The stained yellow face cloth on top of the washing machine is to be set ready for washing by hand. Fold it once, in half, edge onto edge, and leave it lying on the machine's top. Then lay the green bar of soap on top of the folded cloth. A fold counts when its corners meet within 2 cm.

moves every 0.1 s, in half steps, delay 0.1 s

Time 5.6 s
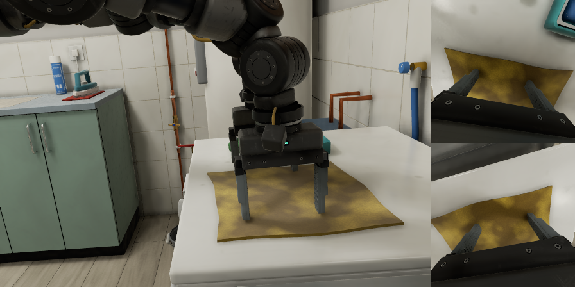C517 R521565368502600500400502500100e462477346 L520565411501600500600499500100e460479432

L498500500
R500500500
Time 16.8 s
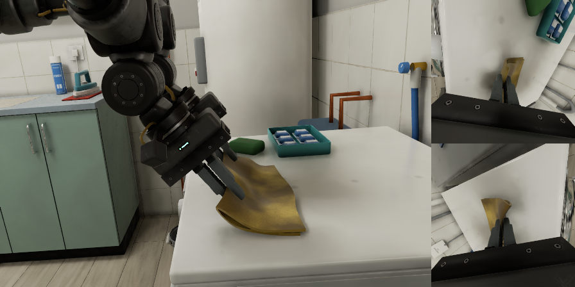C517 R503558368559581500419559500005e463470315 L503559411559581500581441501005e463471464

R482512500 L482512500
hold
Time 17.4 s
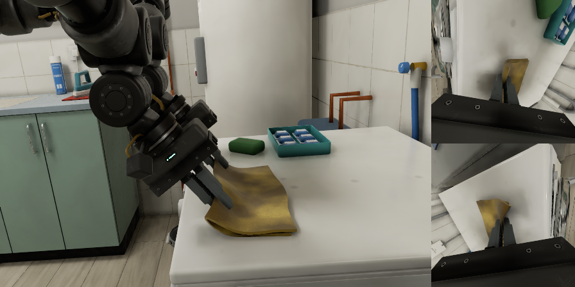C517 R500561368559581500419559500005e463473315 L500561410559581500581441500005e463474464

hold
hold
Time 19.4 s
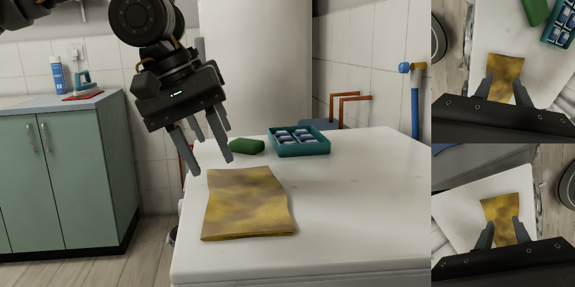C517 R496543366533595499405533501040e461455313 L498544413532595501594467505050e461456466

R474456421504520520500e472448435 L535496586490448517528e491486541
R471450413503522522500e465444432 L538496594490442519500e491492539
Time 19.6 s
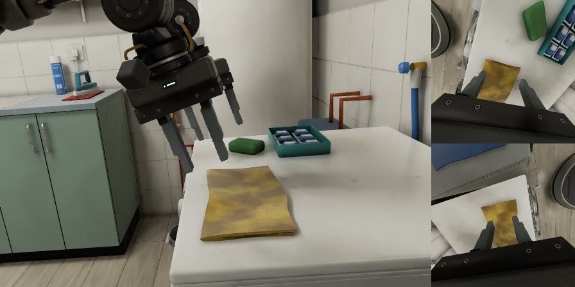C517 R494539359527596499404527507040e459452307 L501544420527596503594473520079e460456469

R469450411503522524500e461446434 L536500592491442521500e494506535
R471450411505522524500e458448435 L536506590491444521500e495504525
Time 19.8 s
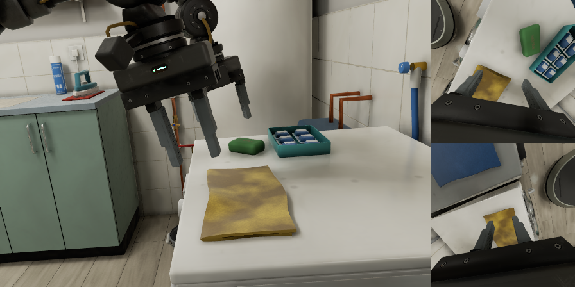C517 R491534350520598499403520515040e456447301 L504543430519598504590480540086e459455473

R471450413505522524500 L537514588490446519500e498508516
R471452417505522522500 L537522586492450517500
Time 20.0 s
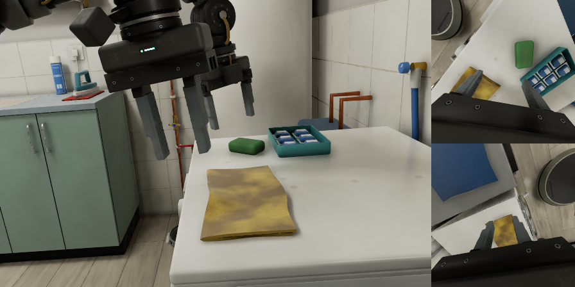C517 R489529342513599499403513522040e452442294 L508544439511599504582488556086e459456476

R475458429503518520500e464472456 L534526580492456515500
R484470450502512514500e473470475 L529526567495466511500
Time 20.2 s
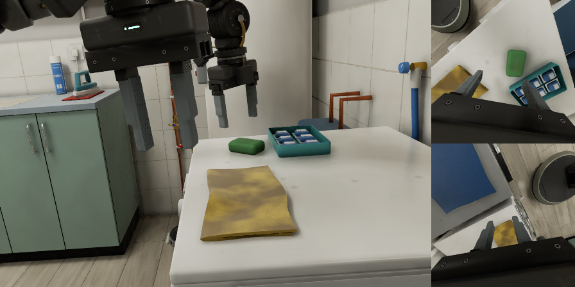C517 R486525334506600500405505529040e448439288 L511546447505600502572495570086e459457477

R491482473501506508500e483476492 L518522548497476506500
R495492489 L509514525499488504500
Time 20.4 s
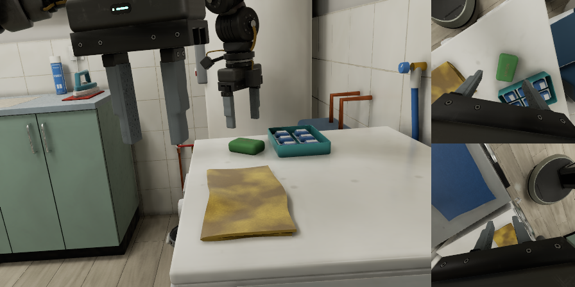C517 R484522329501600501405501533040e445436285 L514549453501600501564499577086e460461477

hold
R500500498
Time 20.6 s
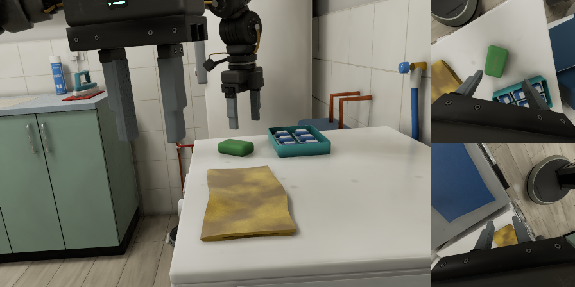C517 R484521329501600501406500533040e444434284 L515550455500600500561500579086e460463477

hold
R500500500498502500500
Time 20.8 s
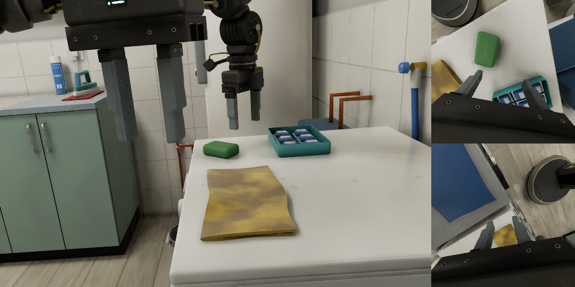C517 R484522328501600501406500533040e443434284 L515550455500600500561500579086e460463477

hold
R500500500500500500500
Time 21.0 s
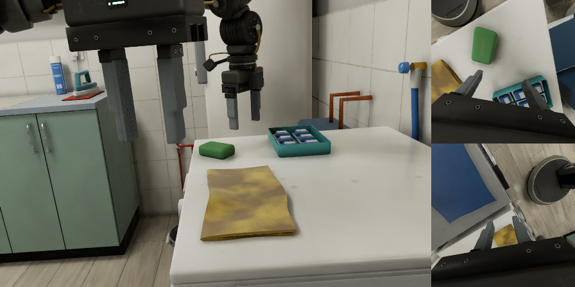C517 R484522328501600500406500534040e444434284 L515550455500600500561500579086e460463477

R500500500 L488500498
L467502492
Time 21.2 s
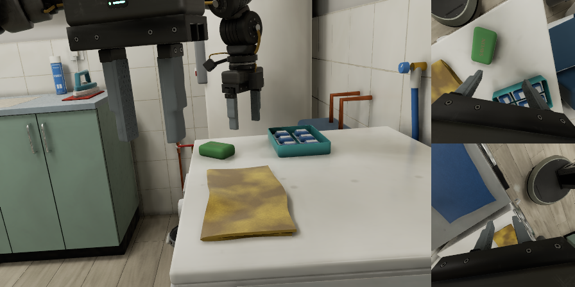C517 R484522328501600500406500534040e444434285 L515550455500600500561500579086e460463477

L444502489500502498500
L430504489500504498500
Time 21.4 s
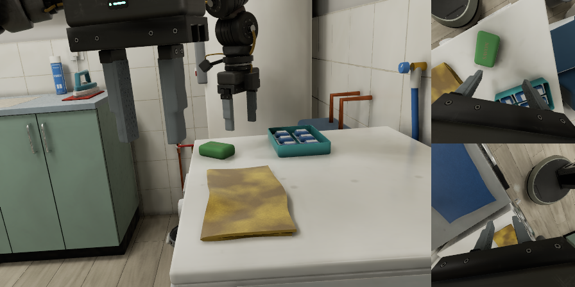C517 R484522328500600501406500533040e444434284 L511550454500600500561500579086e459462479

L430512489498504500500
L442530489
